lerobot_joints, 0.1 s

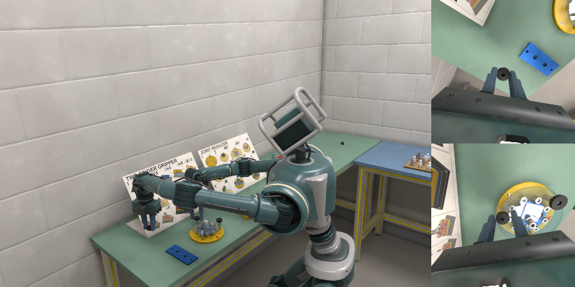R joints 76 6 -73 75 -108 101 150, 493 17 65, 0 -1 -100, -100 -9 0, 34. L joints 108 28 -119 61 114 -81 119, 593 237 123, 0 0 -100, -100 -3 0, 26. Torso joints 317. Base. Camera -203 1196 861, 42 -85 -31, -91 -42 -6
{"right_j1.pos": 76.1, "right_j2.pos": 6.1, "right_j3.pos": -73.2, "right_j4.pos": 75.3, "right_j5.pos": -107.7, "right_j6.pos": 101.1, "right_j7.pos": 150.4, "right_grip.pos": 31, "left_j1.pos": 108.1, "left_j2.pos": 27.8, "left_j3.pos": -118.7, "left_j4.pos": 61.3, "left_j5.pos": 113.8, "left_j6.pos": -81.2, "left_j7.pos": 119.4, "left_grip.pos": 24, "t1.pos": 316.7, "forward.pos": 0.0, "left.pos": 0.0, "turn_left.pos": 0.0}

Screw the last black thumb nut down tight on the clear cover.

{"right_j1.pos": 77.4, "right_j2.pos": 6.3, "right_j3.pos": -75.1, "right_j4.pos": 75.1, "right_j5.pos": -106.0, "right_j6.pos": 100.0, "right_j7.pos": 129.3, "right_grip.pos": 38, "left_j1.pos": 108.1, "left_j2.pos": 27.8, "left_j3.pos": -118.7, "left_j4.pos": 61.3, "left_j5.pos": 113.8, "left_j6.pos": -81.2, "left_j7.pos": 119.4, "left_grip.pos": 0, "t1.pos": 316.8, "forward.pos": 0.0, "left.pos": 0.0, "turn_left.pos": 0.0}
